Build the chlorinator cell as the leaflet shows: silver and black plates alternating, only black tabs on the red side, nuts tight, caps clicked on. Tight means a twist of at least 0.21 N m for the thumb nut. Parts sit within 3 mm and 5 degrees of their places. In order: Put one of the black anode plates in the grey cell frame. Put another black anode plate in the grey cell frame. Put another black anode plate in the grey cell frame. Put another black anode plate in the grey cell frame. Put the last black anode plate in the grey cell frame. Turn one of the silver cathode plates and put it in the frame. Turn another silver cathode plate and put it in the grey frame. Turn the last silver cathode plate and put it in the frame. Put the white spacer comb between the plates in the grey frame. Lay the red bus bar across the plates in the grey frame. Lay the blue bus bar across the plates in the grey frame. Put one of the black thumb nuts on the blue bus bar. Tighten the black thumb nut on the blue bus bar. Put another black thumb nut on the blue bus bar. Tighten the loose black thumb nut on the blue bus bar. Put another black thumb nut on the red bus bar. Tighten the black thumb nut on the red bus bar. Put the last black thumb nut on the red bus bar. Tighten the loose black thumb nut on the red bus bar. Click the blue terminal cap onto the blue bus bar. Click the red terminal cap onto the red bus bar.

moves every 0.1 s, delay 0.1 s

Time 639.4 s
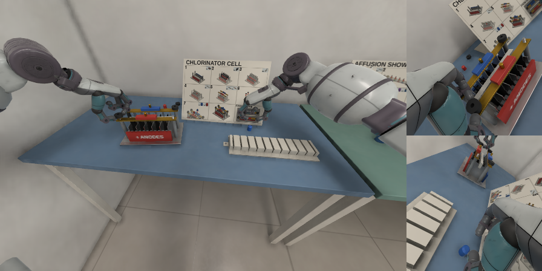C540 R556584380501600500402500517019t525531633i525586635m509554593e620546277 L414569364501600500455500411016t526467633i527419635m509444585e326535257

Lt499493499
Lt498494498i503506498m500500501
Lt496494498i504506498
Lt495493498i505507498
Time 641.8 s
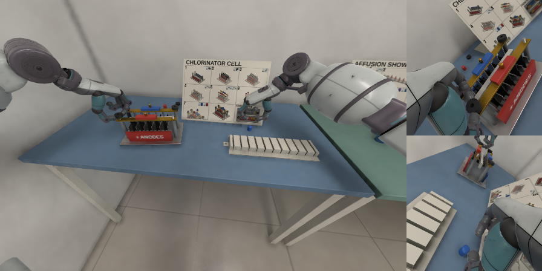C540 R556584380501600500402500517019t525531633i525586635m509554593e620546277 L414569364501600500455500411012t523465634i528421635m509444587e326535257

Lt495492498i506508498
Lt495492499i505509498
Lt496491499i503509498
Li501508497
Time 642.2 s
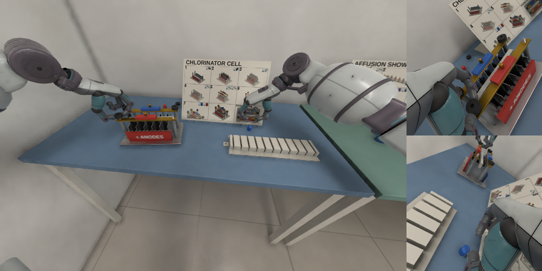C540 R556584380501600500402500517019t525531633i525586635m509554593e620546277 L414569364501600500455500411008t515462633i537423635m509444587e326535257

Lt497499500i502502499
Lt496502500i502499499
Lt497504500i502498500
Lt501505500i500496500
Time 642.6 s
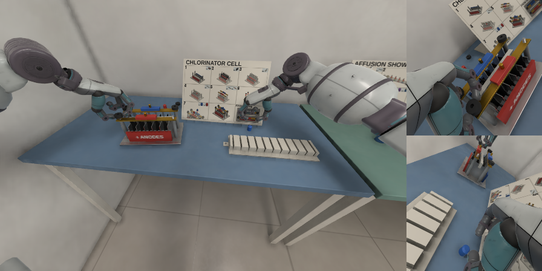C540 R556584380501600500402500517019t525531633i525586635m509554593e620546277 L414569364501600500455500411005t510460634i541425635m509444587e326535257

Lt508505500i494494500
Lt514505500i488494500
Lt514504500i486496500
Lt509501499i491500499
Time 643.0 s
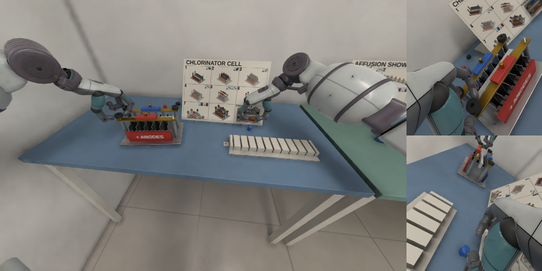C540 R556584380501600500402500517019t525531633i525586635m509554593e620546277 L414570363501600500455500411014t517466634i536419635m509444587e326535257

Lt504497499i496505499
Lt501493499i499508498
Lt500493499i501508499
Lt499494499
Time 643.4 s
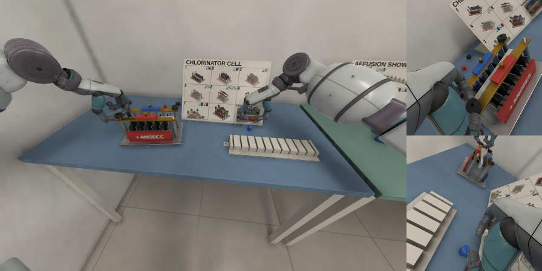C540 R556584380501600500402500517019t525531633i525586635m509554593e621546277 L414570363501600500455500411013t525466633i527421634m509444587e326535257

Lt498494498i502506498
Lt497494498i504506498
Lt496493498i505507498
Lt495492498i506507497
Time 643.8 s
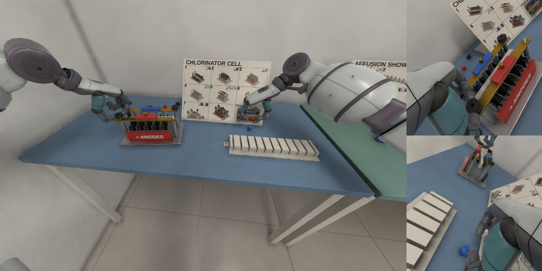C540 R556584380501600500402500517019t525531633i525586635m509554593e620546277 L414569363501600500455500411012t523465634i529422635m509444587e326535257

Lt495491498i505508497
Lt496491498i504509497
Lt497491499
Lt496497500i502503500
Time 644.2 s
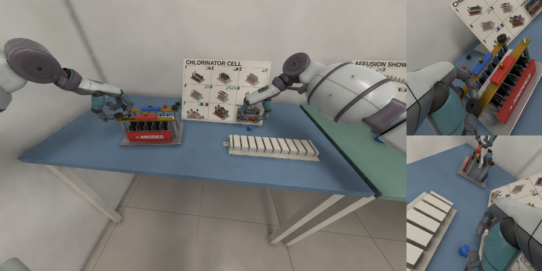C540 R556584380501600500402500517019t525531633i525586635m509554593e620546277 L414569363501600500455500411007t515462633i538424635m509444587e326535257

Lt497500500i502500500
Lt496503500i502497500
Lt499504500
Lt505505500i496495500
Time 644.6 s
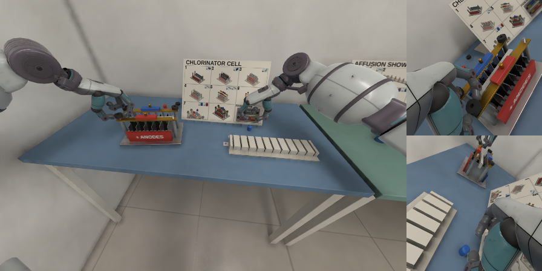C540 R556584380501600500402500517019t525531633i525586635m509554593e620546277 L414569363501600500455500411006t510461633i542425635m509444587e326535257

Lt512505500i490494500
Lt514504500i486495500
Lt511502500
Lt506499499i494503499
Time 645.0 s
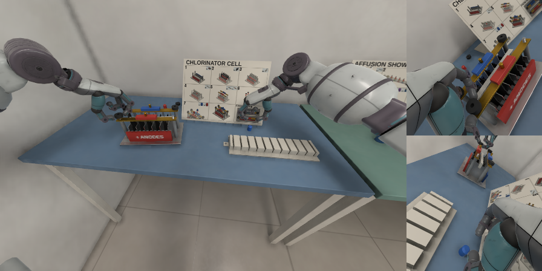C540 R556584380501600500402500517019t525531633i525586635m509554593e620546277 L414569363501600500455500411015t520467633i533418635m509444587e326535257

Lt502495499i498507498
Lt501492498i500509498
Lt499493499
Li502506499
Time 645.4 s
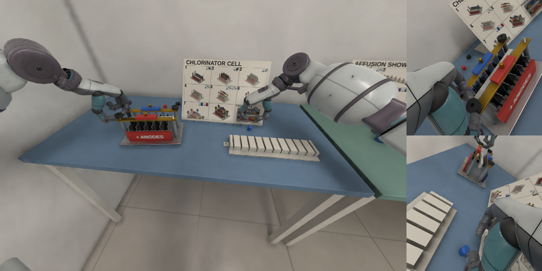C540 R556584380501600500402500517019t525531633i525586635m509554593e621546277 L414570363501600500455500411013t525466633i527421634m509444587e326535257

Lt497493498i503506498
Lt496493498i505506498
Lt495492498i505507498
Lt495492498i505508497
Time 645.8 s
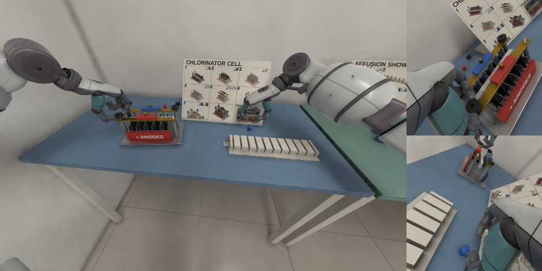C540 R556584380501600500402500517019t525531633i525586635m509554593e620546277 L414569363501600500455500411012t522465634i530422635m509444587e326535257

Lt495491498i504508497
Lt497491498i503509497
Lt498491499i501508498
Lt496499500i502502500
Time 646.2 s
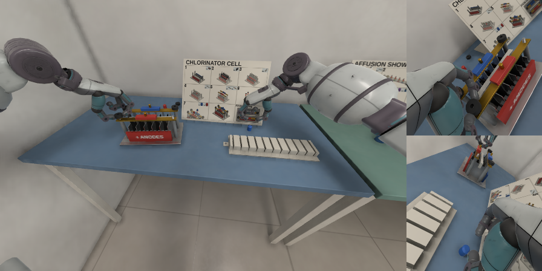C540 R556584380501600500402500517019t525531633i525586635m509554593e620546277 L414569363501600500455500411006t514461633i539425635m509444587e326535257

Lt495502500i502498500
Lt497504500
Lt502505500i498496500
Lt509505500i492494500
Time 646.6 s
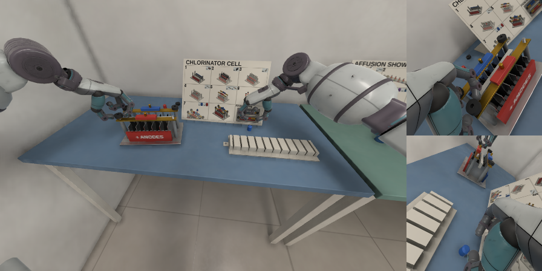C540 R556584380501600500402500517019t525531633i525586635m509554593e620546277 L414569363501600500455500411007t509462634i542424635m509444587e326535257

Lt514505500i487494500
Lt514503500i488496500
Lt509500499i493501499
Lt504496499i497506499
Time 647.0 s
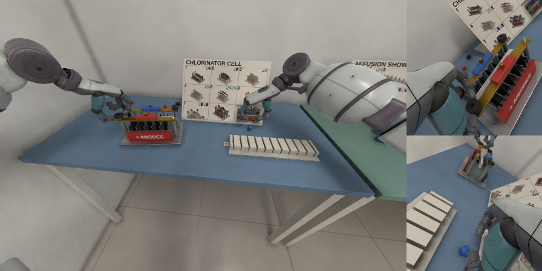C540 R556584380501600500402500517019t525531633i525586635m509554593e620546277 L414570363501600500455500411016t522467634i530417635m509444587e326535257

Lt501493499i500509498
Lt499493499
Lt498494499i501506498
Lt497494498i502506498
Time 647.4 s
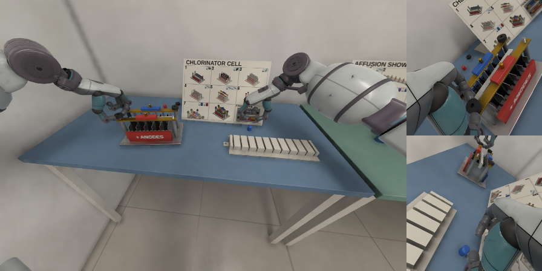C540 R556584380501600500402500517019t525531633i525586635m509554593e620546277 L414569363501600500455500411012t525465634i527421635m509444587e326535257

Lt496494498i504507498
Lt495493498i505507498
Lt495492498i506508498
Lt495491498i505509497
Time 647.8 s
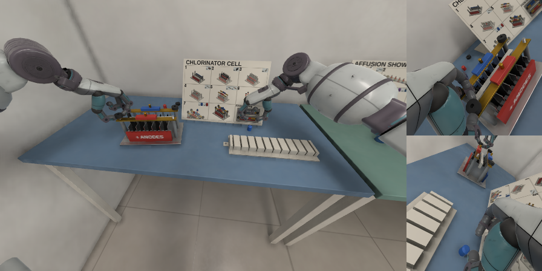C540 R556584380501600500402500517019t525531633i525586635m509554593e620546277 L414569363501600500455500411011t520464634i532422635m509444587e326535257

Lt496491498i504509497
Lt497491498
Lt497498500i502503500
Lt496501500i502500500
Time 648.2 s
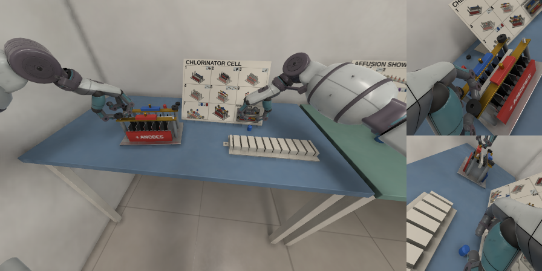C540 R556584380501600500402500517019t525531633i525586635m509554593e620546277 L414569363501600500455500411005t512460633i540425635m509444587e326535257

Lt496503500i502498500
Lt499504500i500497499
Lt506505500i494495499
Lt513505500i489494500
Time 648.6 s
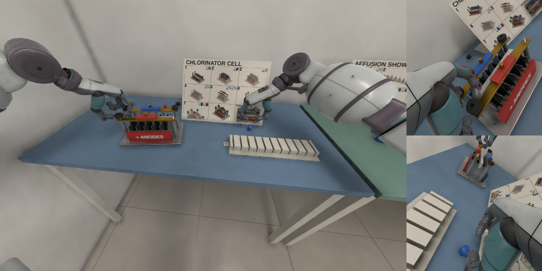C540 R556584380501600500402500517019t525531633i525586635m509554593e620546277 L414569363501600500455500411009t509463633i542422635m509444587e326535257

Lt515504500i487495500
Lt511501500i491499500
Lt505498499i495504499
Lt502494499i499508499
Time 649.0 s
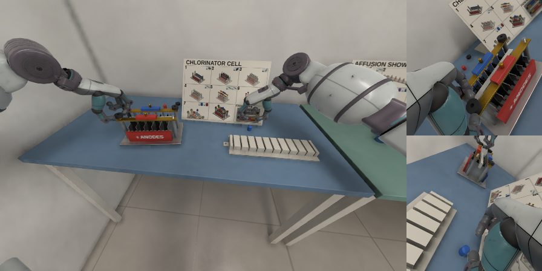C540 R556584380501600500402500517019t525531633i525586635m509554593e620546277 L414570363501600500455500411016t525467633i528418635m509444587e326535257

Lt501493499i500508499
Lt499494499
Lt498494499i502506498
Lt497494498i504506498
Lt496493498i505507498
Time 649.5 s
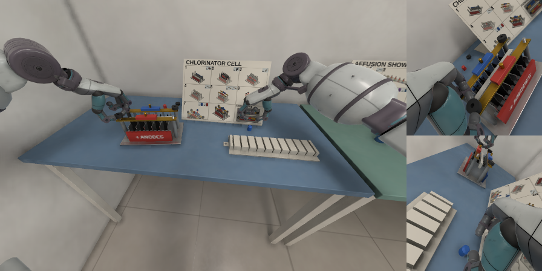C540 R556584380501600500402500517019t525531633i525586635m509554593e620546277 L414569363501600500455500411012t524465634i527421635m509444587e326535257

Lt495493498i505507497
Lt495492498i505508497
Lt496491498i504509497
Lt497491499i502509498
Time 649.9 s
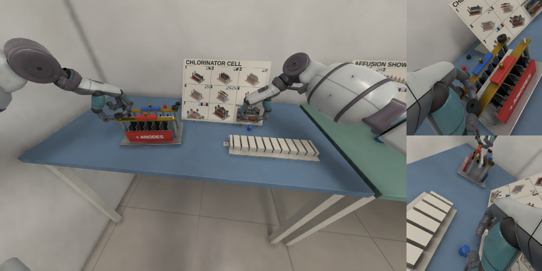C540 R556584380501600500402500517019t525531633i525586635m509554593e620546277 L414569363501600500455500411009t517463633i535423635m509444587e326535257

Lt498492499i500508498
Lt497500500i502501500
Lt496503500i502498499
Lt498504500i502497499
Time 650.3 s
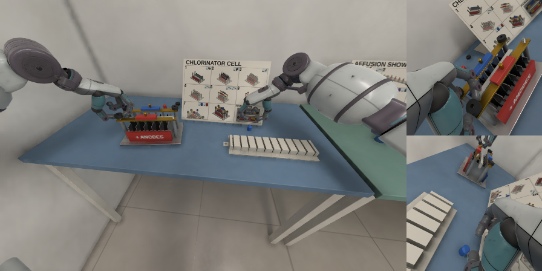C540 R556584380501600500402500517019t525531633i525586635m509554593e620546277 L414569363501600500455500411004t511460634i541426635m509444587e326535257

Lt503504500i497495499
Lt510505500i491494500
Lt514505500i486494500
Lt512503500i488497500
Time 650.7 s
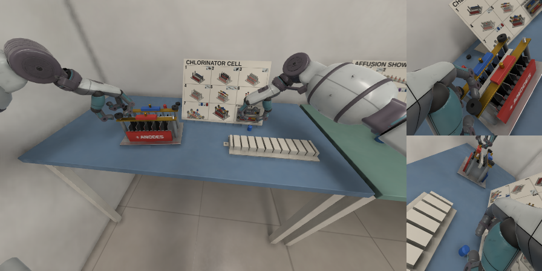C540 R556584380501600500402500517019t525531633i525586635m509554593e621546277 L414570363501600500455500411012t513465633i538420634m509444587e326535257

Lt507499499i493502499
Lt503495499i498507499
Lt502493499i500509499
Lt500493499i501507499
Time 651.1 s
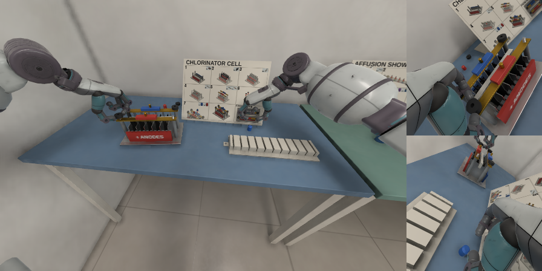C540 R556584380501600500402500517019t525531633i525586635m509554593e621546277 L414570363501600500455500411014t525467633i527420634m509444587e326535257

Lt499494498i502506498
Lt498493498i503506498
Lt496493498i504506498
Lt495492498i505507498
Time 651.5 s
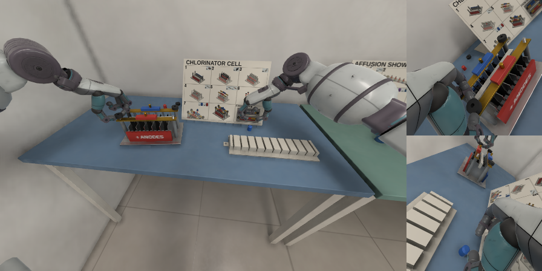C540 R556584380501600500402500517019t525531633i525586635m509554593e621546277 L414569363501600500455500411012t523465634i529422635m509444587e326535257

Lt495492498i505508498
Lt496491498i505508498
Lt497491499i503508498
Lt498491499i502508498
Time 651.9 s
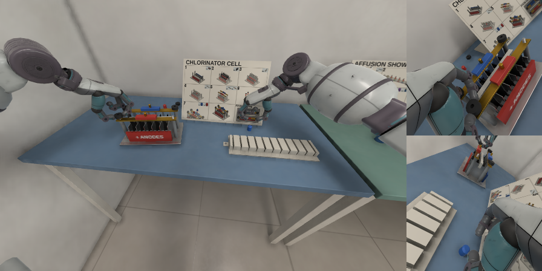C540 R556584380501600500402500517019t525531633i525586635m509554593e620546277 L414569364501600500455500411008t515462633i537424635m509444587e326535257

Lt497498500i503502500
Lt496502500i503499500
Lt496503499i502497499
Lt500504499i499496499
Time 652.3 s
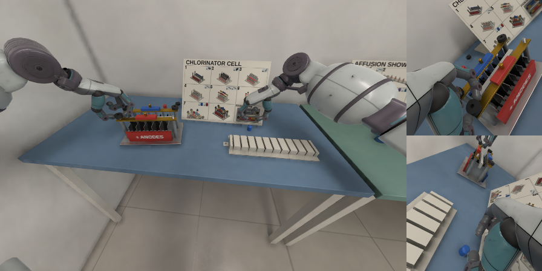C540 R556584380501600500402500517019t525531633i525586635m509554593e620546277 L414569363501600500455500411006t510461634i542425635m509444587e326535257

Lt507505500i493494500
Lt514505500i488494500
Lt515504500i487496500
Lt510501500i491500499
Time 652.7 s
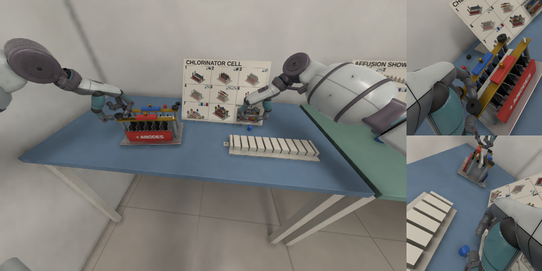C540 R556584380501600500402500517019t525531633i525586635m509554593e620546277 L414570363501600500455500411015t519466633i533418635m509444587e326535257

Lt504497500i496505499
Lt501494499i499508499
Lt500493499i501508499
Lt499494498
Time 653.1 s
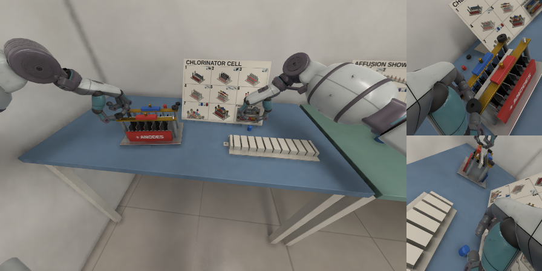C540 R556584380501600500402500517019t525531633i525586635m509554593e620546277 L414569363501600500455500411013t525466633i527421635m509444587e326535257

Lt498494498i503506498
L500501500t497493498i504506498
Lt495493498i505507497
Lt495492498i505507497
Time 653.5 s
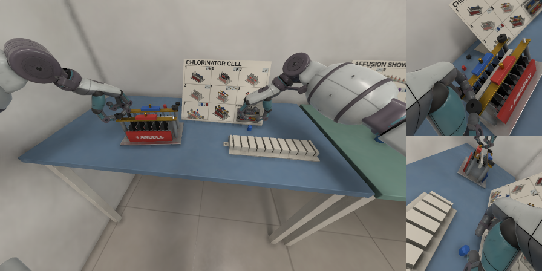C540 R556584380501600500402500517019t525531633i525586635m509554593e620546277 L414569364501600500455500411012t522465634i530422635m509444587e326535257

Lt494491499i504508498
Lt495491499i503509498
Lt497491498i502509498
Lt497498500i503504500
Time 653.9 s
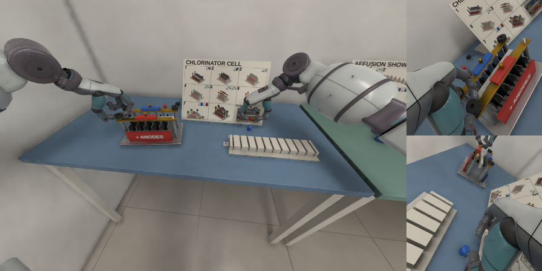C540 R556584380501600500402500517019t525531633i525586635m509554593e620546277 L414569364501600500455500411007t514461634i538424635m509444587e326535257

Lt496500500i502500500
Lt496503500i502498500
Lt498504500i501497499
Lt505505500i496495499
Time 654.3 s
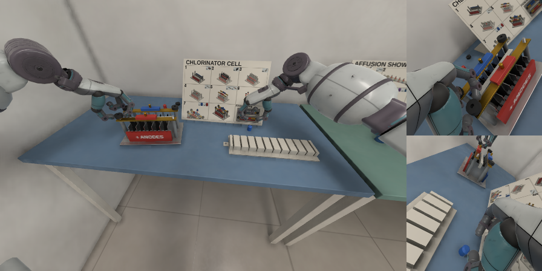C540 R556584380501600500402500517019t525531633i525586635m509554593e620546277 L414570363501600500455500411007t509462634i542424635m509444587e326535257

Lt512505500i490494500
Lt515504500i486495500
Lt512502500i489498500
Lt506498499i494503499
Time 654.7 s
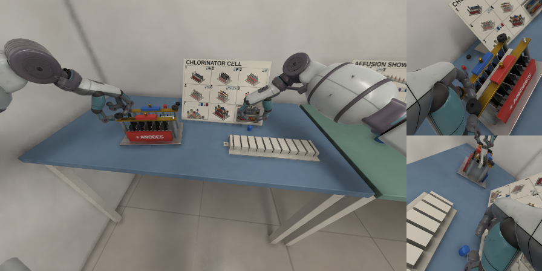C540 R556584380501600500402500517019t525531633i525586635m509554593e620546277 L414570363501600500455500411016t522467634i530417635m509444587e326535257

Lt502495499i498507499
Lt501493498i500509498
Lt499494499
Li502506498
